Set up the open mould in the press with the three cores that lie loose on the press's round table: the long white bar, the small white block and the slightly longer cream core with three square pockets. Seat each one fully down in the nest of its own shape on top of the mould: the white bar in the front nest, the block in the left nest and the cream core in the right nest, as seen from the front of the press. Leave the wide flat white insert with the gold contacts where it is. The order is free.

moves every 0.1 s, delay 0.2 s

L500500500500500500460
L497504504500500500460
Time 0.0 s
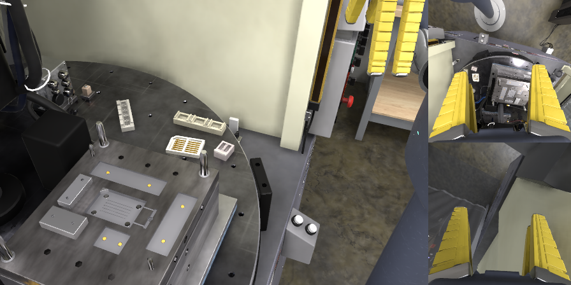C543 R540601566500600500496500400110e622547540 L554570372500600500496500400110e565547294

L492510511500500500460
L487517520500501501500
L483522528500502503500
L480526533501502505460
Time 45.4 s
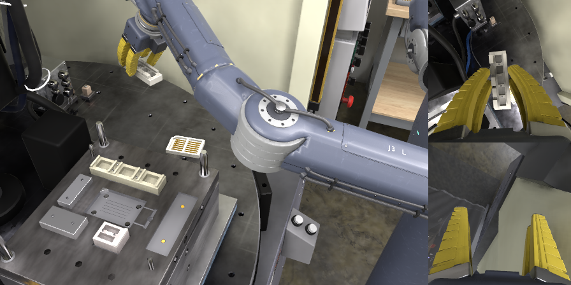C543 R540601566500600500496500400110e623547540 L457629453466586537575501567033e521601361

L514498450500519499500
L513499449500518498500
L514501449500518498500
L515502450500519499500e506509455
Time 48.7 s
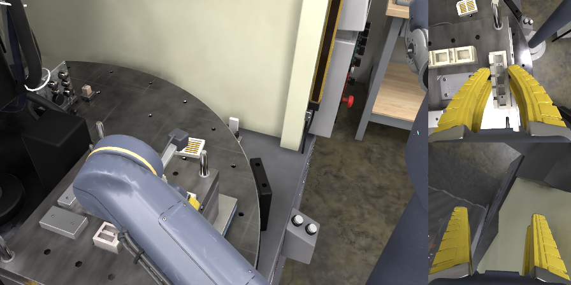C543 R540601566500600500496500400110e622546540 L484640355517587546593501463033e539611277

L501501500
L501503500
hold
hold
L500502500500500500521
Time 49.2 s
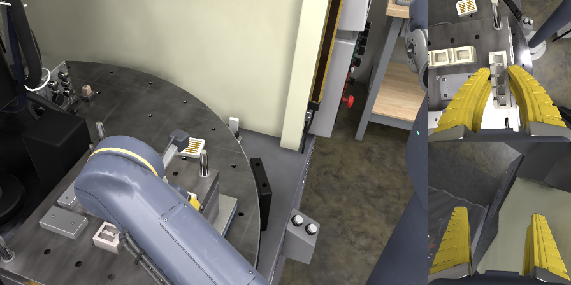C543 R540601566500600500496500400110e622546540 L484640355517587546593501463033e539612277

hold
hold
hold
hold
hold
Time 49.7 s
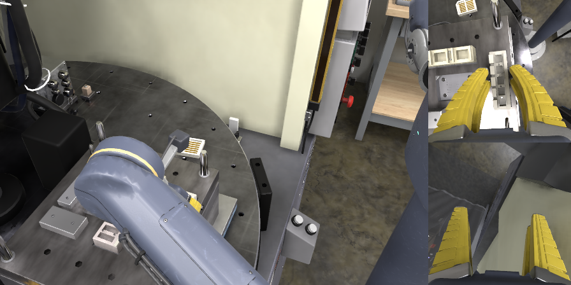C543 R540601566500600500496500400110e622546540 L484641355517587546593501463047e540612277

L500499500
L500489500
L501478501500500500540
L505465501500500500540
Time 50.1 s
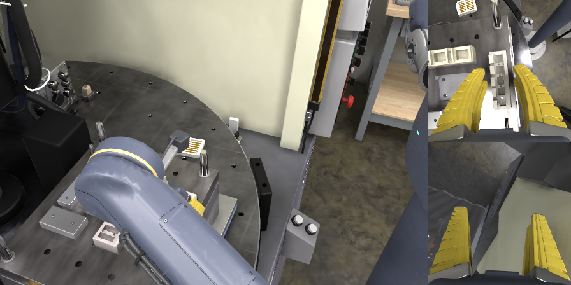C543 R540601566500600500496500400110e622546540 L484640355517587546593501463055e540612277

L512458500500500500540
L525459499500500500540
L537465498500500500540
L544473497
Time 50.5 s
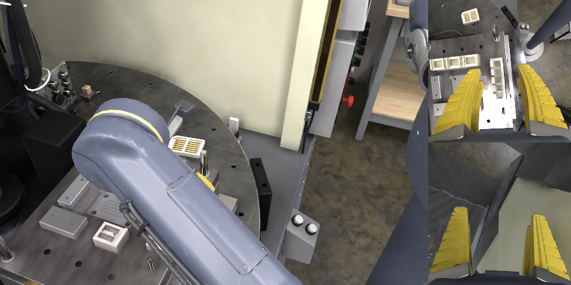C543 R540601566500600500495500400110e622546540 L488625356517587546593501463077e540604278

L546481497
L542487498
L534490499
L525493500
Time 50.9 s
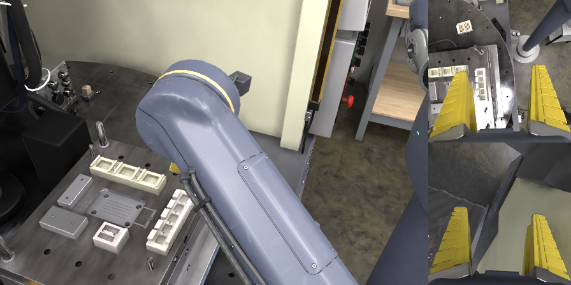C543 R540601566500600500496500400110e622547540 L507614354516587546593502463110e548600270

L517495500
L509498499
L503499500
hold
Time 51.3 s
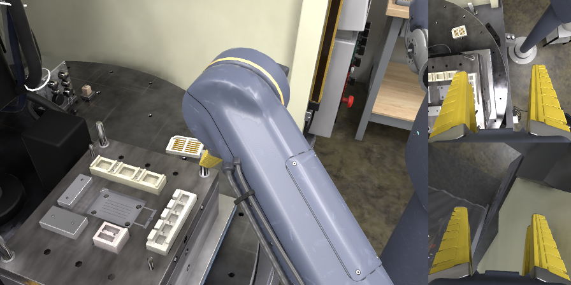C543 R540601566500600500495500400110e622547540 L517611354517587546593502463110e552600266

hold
hold
hold
hold
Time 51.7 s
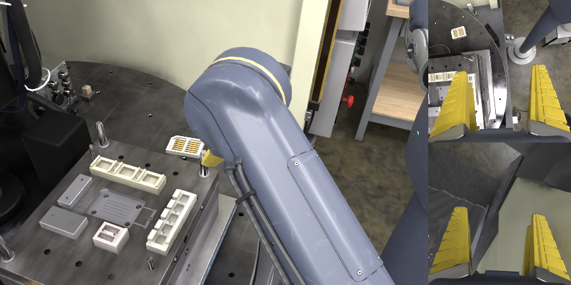C543 R540601566500600500496500400110e622546540 L517611354517587546593501463110e552600266

hold
hold
hold
hold
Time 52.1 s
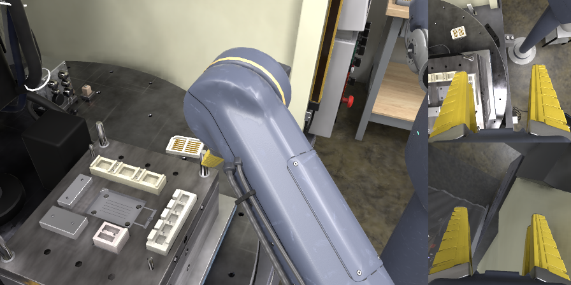C543 R540601566500600500496500400110e622546540 L517611354517587546593501463110e552600266

hold
hold
hold
hold
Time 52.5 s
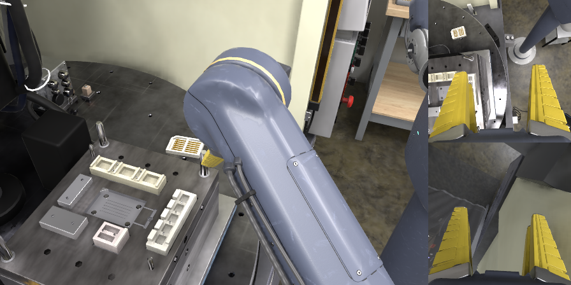C543 R540601566500600500496500400110e622546540 L517611354517587546593501463110e552600266

done
